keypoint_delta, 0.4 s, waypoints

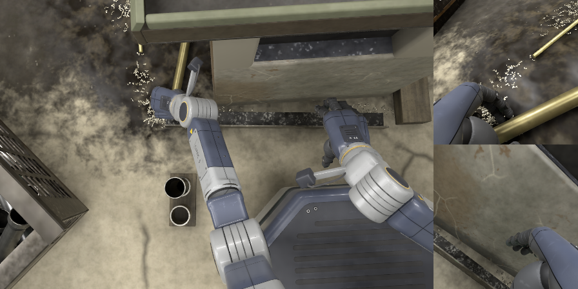R 218 751 90, 0 100 0, -6 0 100, 96, tips 15 -12 123, 21 106 124, 4 106 125, -13 107 122, -28 104 102. L -121 959 224, 16 95 25, 98 -12 -18, 33, tips 15 -22 125, 23 -71 126, 6 -70 125, -10 -40 66, -21 -39 60. Camera 978, -1 100 9, 100 1 0

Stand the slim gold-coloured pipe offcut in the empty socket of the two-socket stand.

R500500500 L500503499504499500495500502t500500500i500500500m500497501r500500500l501500499
